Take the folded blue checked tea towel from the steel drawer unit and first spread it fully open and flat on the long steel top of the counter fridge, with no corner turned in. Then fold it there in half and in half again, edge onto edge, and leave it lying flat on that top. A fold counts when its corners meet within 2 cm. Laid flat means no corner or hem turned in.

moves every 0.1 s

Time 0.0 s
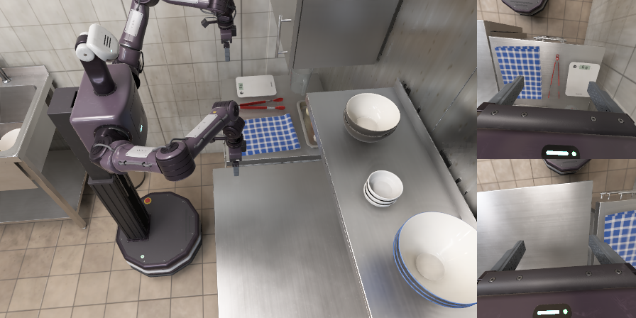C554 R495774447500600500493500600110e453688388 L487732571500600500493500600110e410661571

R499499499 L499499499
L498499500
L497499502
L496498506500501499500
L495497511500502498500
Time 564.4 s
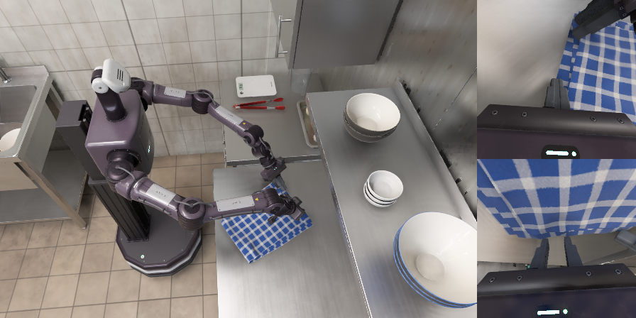C554 R564824420548580536440500580026e457754381 L550827445549571449428500431000e457764527

R499505502
R498505502
R498504501
R498504500
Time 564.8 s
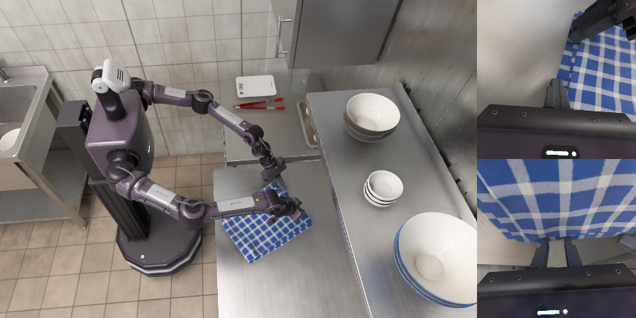C554 R564826420548580536440500580026e457755382 L550827445549571449428500431000e457764527

R498505500
R498505501
R498505501
R498499501 L498499501
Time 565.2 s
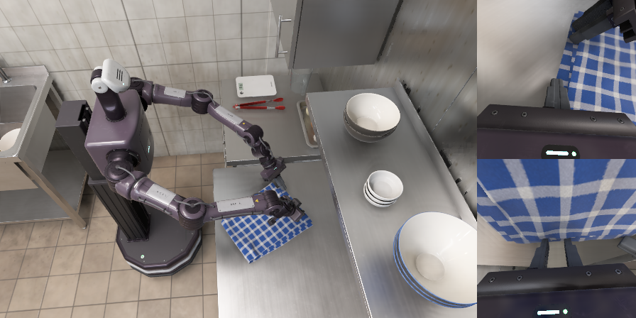C554 R564827420549579536440500580026e457756382 L550827445549571449428500431000e457764527

hold
hold
hold
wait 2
R498499500500500500490
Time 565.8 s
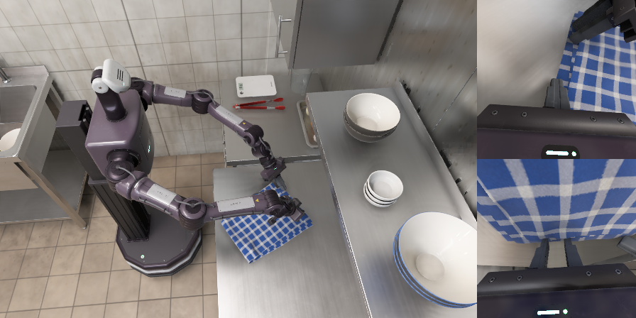C554 R564827420548580536440500580026e457756382 L550827445549571449428500431000e457764527

R498499500500500500490
R499499501500500500490
hold
hold
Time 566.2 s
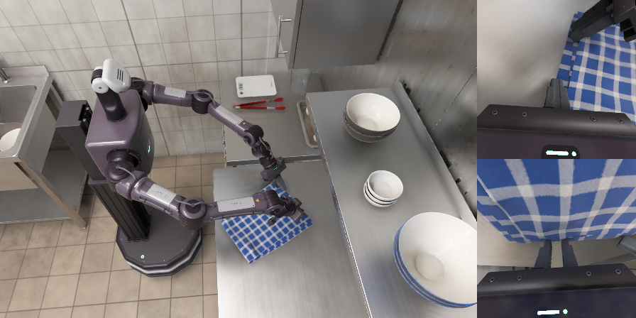C554 R565827420548580536440499580016e457756382 L550827445549571449428500431000e457764527

R498500501500500500492
R498500501500500500492
R498499500499500500492
hold
R498500501500500500493
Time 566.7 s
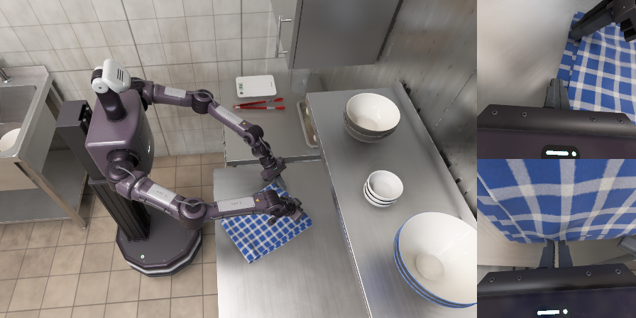C554 R564827420548580536440500580006e457756382 L550827445549571449428500431000e457764527

hold
hold
hold
hold
R498499501500500500495
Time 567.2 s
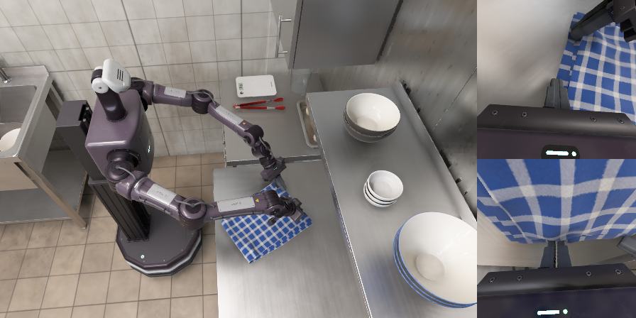C554 R564827420548580536440500580003e457756382 L550827445549571449428500431000e457764527

hold
hold
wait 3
R499494500
R500488499 L498500501
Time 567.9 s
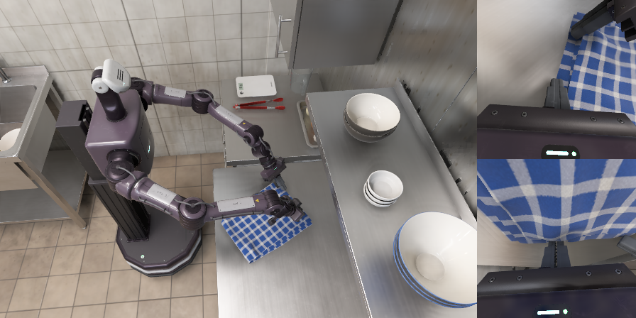C554 R564826420548580536440500580001e457756382 L550827445549571449428500431000e457764527

R502484497
R502484496
R500489498
hold
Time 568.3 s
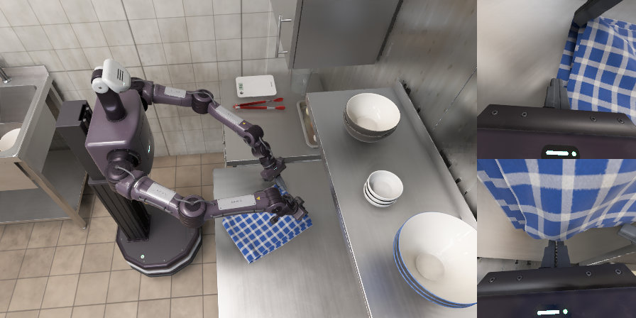C554 R566820418548580536440500580001e457753382 L550827445549571449428500431000e457764527

hold
hold
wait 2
R501495498
R504491493
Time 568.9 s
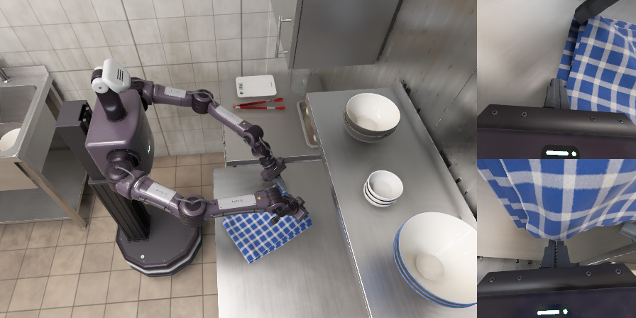C554 R567819417548580536440500580001e458753383 L550827445549571449428500431000e457764527

R505491490
R506494489
R506497488
R506499488
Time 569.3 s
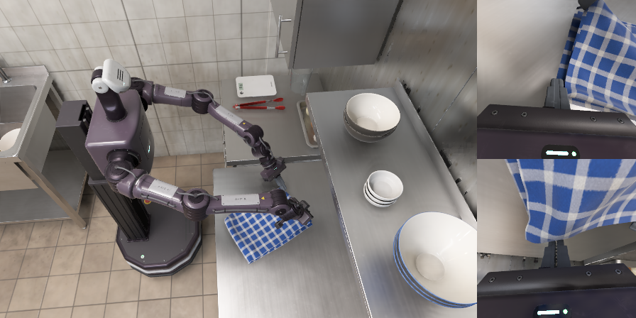C554 R570817412548580537440499580001e460751388 L550827445549571449428500431000e457764527

R505501490
R503501492
hold
R497499500
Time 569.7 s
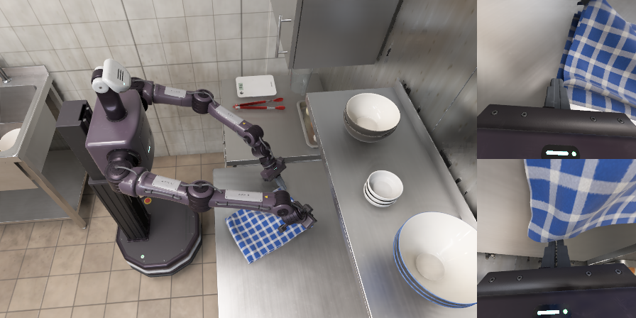C554 R573818409548580537440499580001e463752397 L550827445549571449428500431000e457764527

hold
hold
hold
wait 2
R495503502 L498490501
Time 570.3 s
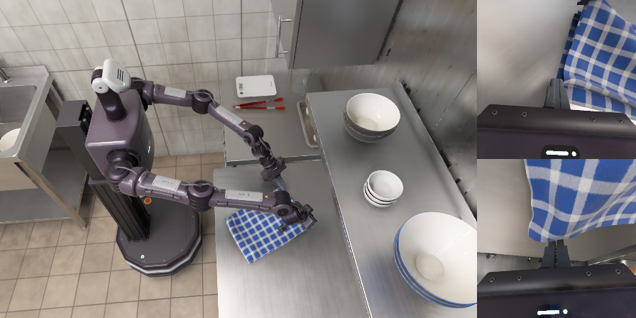C554 R573818408548580536440500580001e463752397 L550827445549571449428500431000e457764527

R494507502 L499481499499500500500
R494507503 L500481491498500498500
R494505502 L500487483497500497500
R494504503 L501493476495500496500
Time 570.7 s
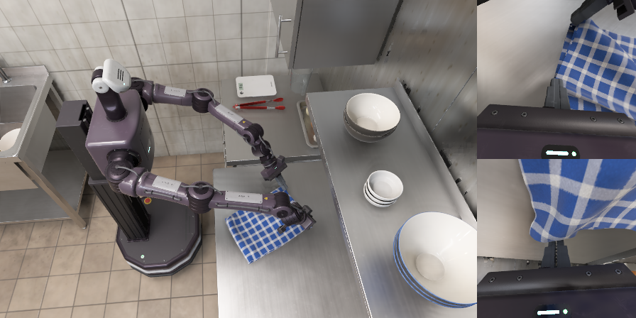C554 R573821409548580536440500580001e463754396 L551820441551568447428500431000e457762526

R494504502 L502498474495500495500
R494505503 L501504479496500496500
R494505503 L500508488497500497500
L499506496
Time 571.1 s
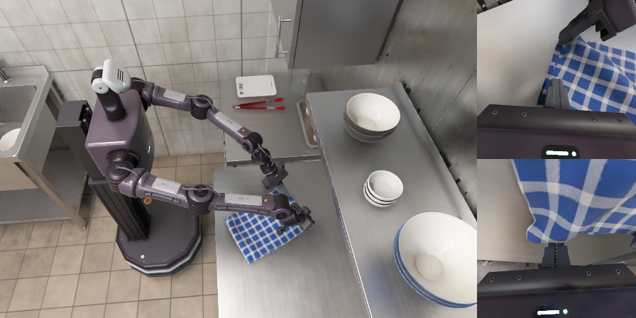C554 R572824409548580536440499580001e462755395 L552822431554562443428500431000e456765518

R495500502
hold
hold
R496498501
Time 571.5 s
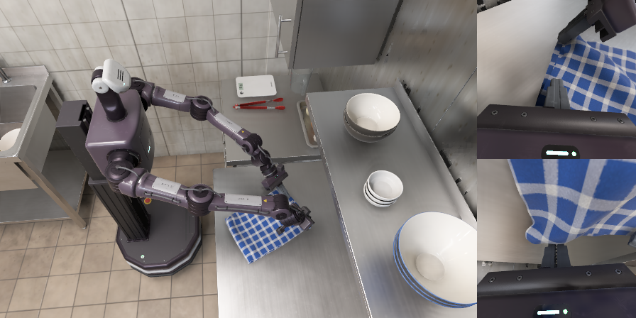C554 R572825410548580536440500580001e462755395 L552823431554562443428500431000e456766518

hold
hold
L497498502
hold
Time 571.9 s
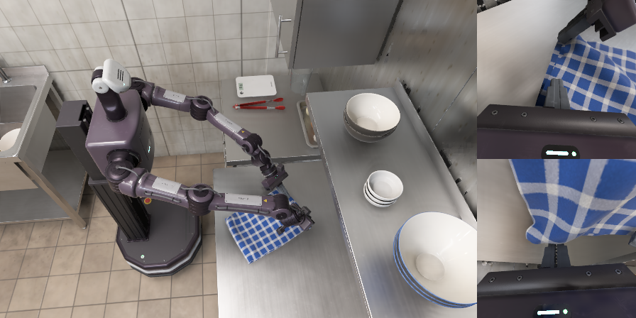C554 R572824409548580536440500580001e463755396 L552822431554562443428500431000e456766518

hold
L498499502
hold
R495500502
R495502502
R495504501
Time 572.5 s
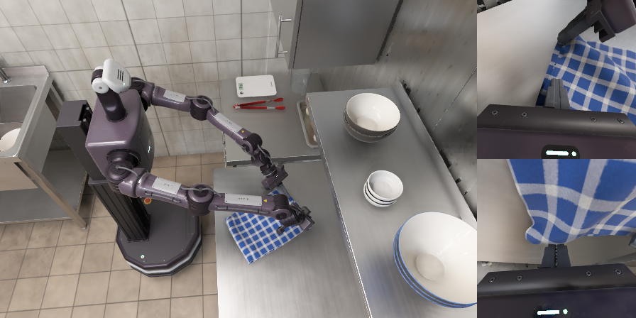C554 R572825410548580536440499580001e462756396 L552822431554562443428500431000e456766518

R495505502
R495505502
R495504502
R496498502
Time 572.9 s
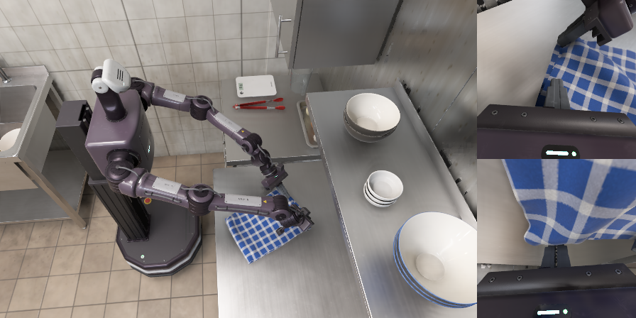C554 R572827410549579536440500580001e463757396 L552822431554562443428500431000e456766518

R495498502
hold
hold
hold
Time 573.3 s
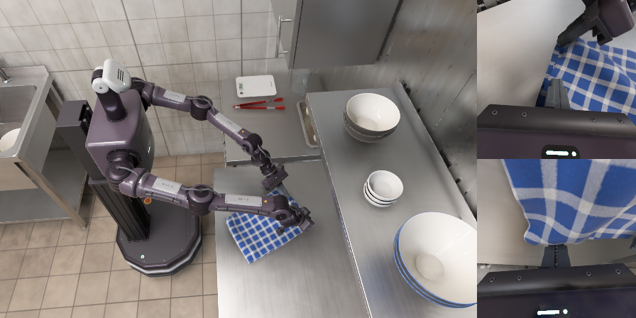C554 R572827410548580536440499580001e462756396 L552823431554562443428500431000e456766518

hold
R496499501500500500524
hold
R495498502
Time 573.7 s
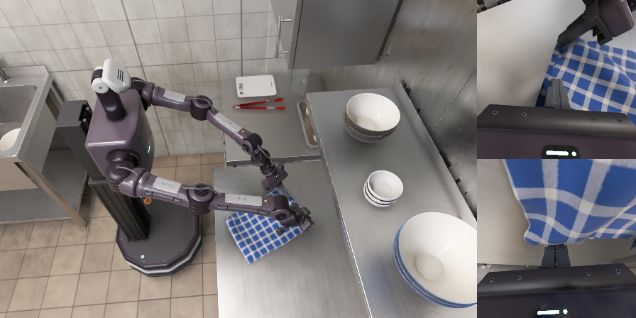C554 R572826410548580537440499580005e463756397 L552822431554562443428500431000e456766518

hold
hold
hold
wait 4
L498501502
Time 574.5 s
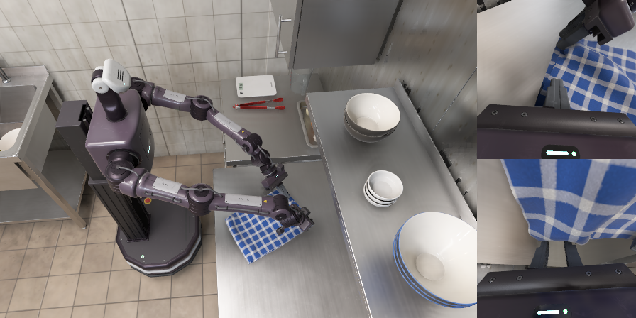C554 R572826410548580537440499580025e463756396 L552822431554562443428500431000e456766518

L498503502
L497504501
L497504501
L497505501
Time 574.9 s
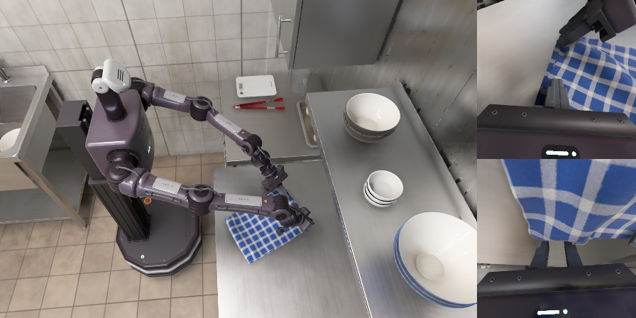C554 R572826410548580537440499580025e463756396 L552825431554562443428500431000e455767518

L497505501
L498504501
L498504501
R496500501 L497505502
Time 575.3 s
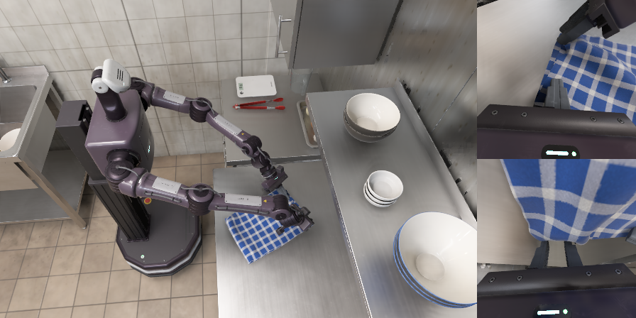C554 R572826410548580537440499580025e463756396 L552826431555561443428500431000e455767517

R496499501 L498499501500500500500
L498499501
R496498501
hold
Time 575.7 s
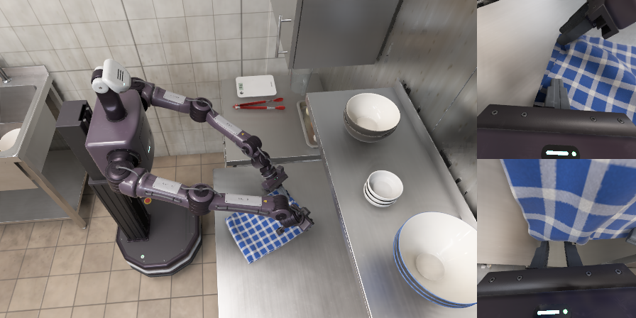C554 R572826410548580537440499580025e463756396 L552826431555561443428500431000e455767517

hold
hold
L495500504
L494499507
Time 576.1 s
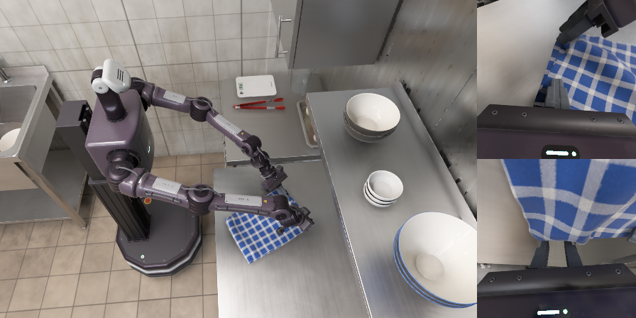C554 R572826410548580537440499580025e463756396 L551826432555561443428500431000e455768518

L494499508
L494500508
L494499507
L494499507
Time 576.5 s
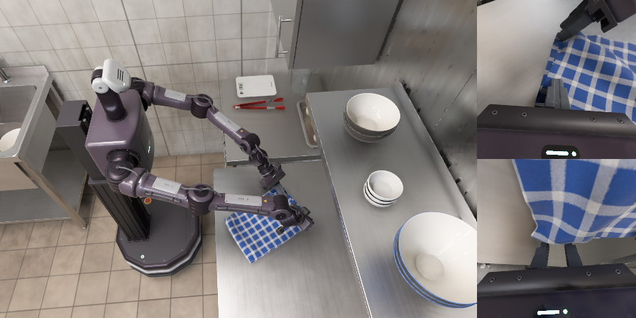C554 R572826410548580537440499580025e463756396 L550826434555561443428500431000e456768524

L495500507
L495499507
hold
hold
